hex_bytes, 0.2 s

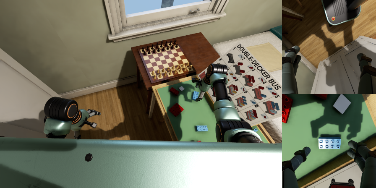R 376 746 396, 0 100 1, 28 -1 96, 86, tips 0 -52 145, 12 51 146, -12 51 147. L -253 619 147, 0 100 0, -38 0 -92, 126, tips 0 75 145, 12 -74 147, -12 -74 147. Base. Camera 817, 0 89 46, 100 0 0

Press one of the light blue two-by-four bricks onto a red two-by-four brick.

7FD8088068008008005078008008008008008008008008008007F68028008008000008008008008008008008008008007F47FD800
